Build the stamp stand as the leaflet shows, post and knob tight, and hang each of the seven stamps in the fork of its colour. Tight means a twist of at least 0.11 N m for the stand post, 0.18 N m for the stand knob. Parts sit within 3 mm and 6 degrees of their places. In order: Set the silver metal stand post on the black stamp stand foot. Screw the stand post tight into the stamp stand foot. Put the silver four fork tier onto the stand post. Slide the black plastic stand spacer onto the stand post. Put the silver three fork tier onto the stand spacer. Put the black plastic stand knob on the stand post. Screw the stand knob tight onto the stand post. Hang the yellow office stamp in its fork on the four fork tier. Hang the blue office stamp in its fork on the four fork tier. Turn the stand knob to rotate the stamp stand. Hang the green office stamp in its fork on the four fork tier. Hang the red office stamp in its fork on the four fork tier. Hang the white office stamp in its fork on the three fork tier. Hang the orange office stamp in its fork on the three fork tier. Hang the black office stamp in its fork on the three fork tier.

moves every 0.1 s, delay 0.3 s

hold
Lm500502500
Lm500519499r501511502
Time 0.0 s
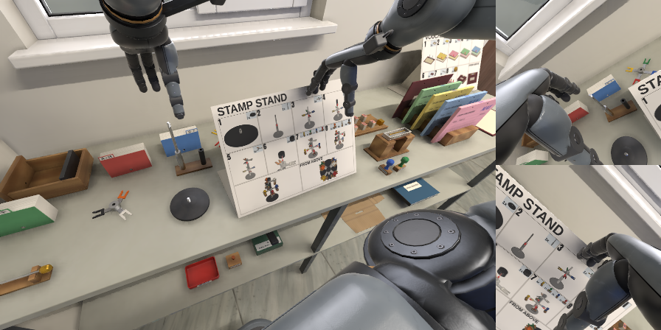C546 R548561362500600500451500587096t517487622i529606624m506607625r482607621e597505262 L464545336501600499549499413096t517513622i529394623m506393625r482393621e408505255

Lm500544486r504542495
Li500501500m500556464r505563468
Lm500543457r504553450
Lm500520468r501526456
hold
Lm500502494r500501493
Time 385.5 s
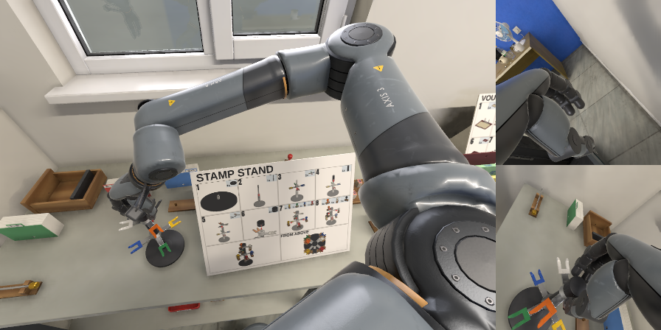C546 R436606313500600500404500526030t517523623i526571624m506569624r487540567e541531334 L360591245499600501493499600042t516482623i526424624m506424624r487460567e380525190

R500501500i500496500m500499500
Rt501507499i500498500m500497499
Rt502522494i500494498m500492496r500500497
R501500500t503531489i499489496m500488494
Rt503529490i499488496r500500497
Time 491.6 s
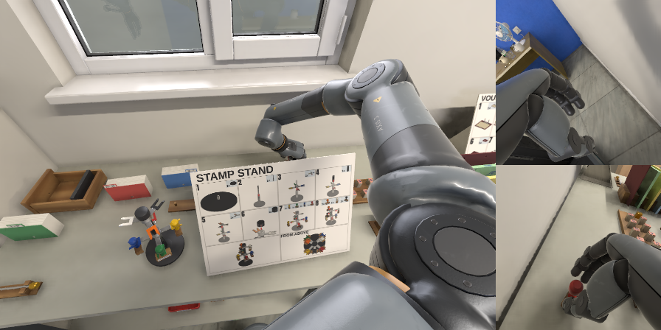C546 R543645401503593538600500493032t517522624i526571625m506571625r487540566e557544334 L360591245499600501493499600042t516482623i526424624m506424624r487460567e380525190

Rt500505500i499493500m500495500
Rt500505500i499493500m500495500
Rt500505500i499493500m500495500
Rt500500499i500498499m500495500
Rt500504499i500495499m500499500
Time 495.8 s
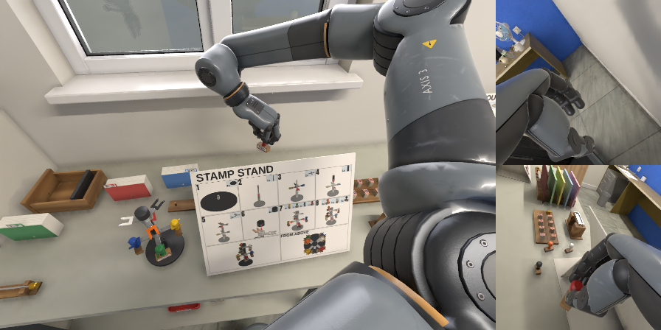C546 R510590364510598518586501449012t517531624i525559625m506560625r486543557e553519328 L360591245499600501493499600042t516482623i526424624m506424624r487460567e380525190

R476493490497517502500
R477496492498517502500
R477499493499517501500
R478501493500516501500
R478501493500516501500
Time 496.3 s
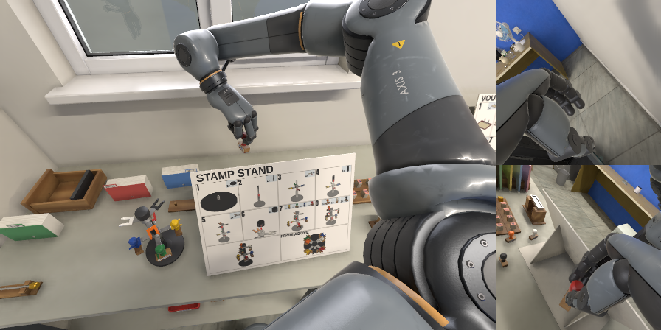C546 R496584357512599510565500424012t517531624i525559625m506560625r486543557e544520330 L360591245499600501493499600042t516482623i526424624m506424624r487460567e380525190

R479500493500517501500
R480500493500517501500
R481500494500517501500
R480501494500517502500
R480501494500517502500
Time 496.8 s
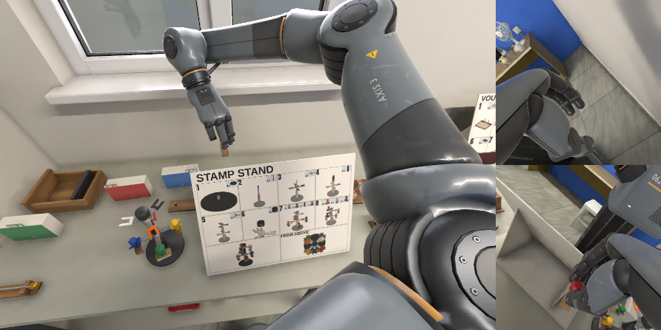C546 R483584353513599505537500407012t517531624i525559625m506560625r486543557e537524331 L360591245499600501493499600042t516482623i526424624m506424624r487460567e380525190

R480500494500517501500
R479501494500517501500
R478501494500517501500e496500500
R478501494500517501500
R478501494500517501500
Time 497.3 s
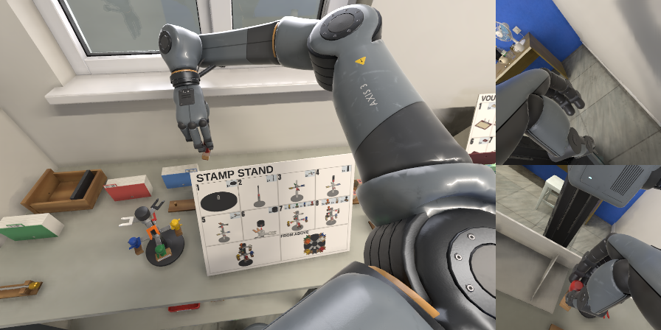C546 R472584350512599501505500400012t517531624i525559625m506560625r486543557e534526332 L360591245499600501493499600042t516482623i526424624m506424624r487460567e380525190

R477503494499517500500
R476505495499517500500
R474510495499517499500t503511497
R473515495499517498500
R473520496499517498500
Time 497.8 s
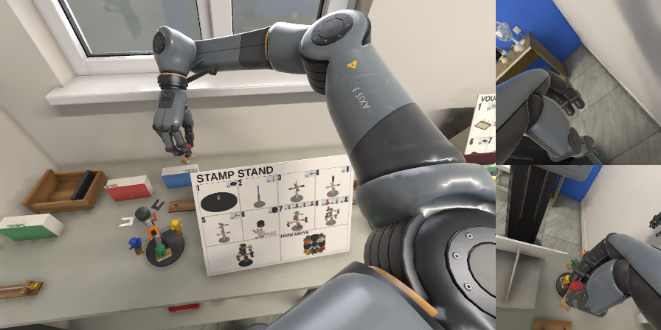C546 R459585347512599496472500404012t517531624i525559625m506560625r486543557e531528332 L360592245499600501493499600042t516482623i526424624m506424624r487460567e380525190

R473523497498517498500
R473526497498516498500
R473528496499516498500
R474528496499516498500
R476528495498515498500
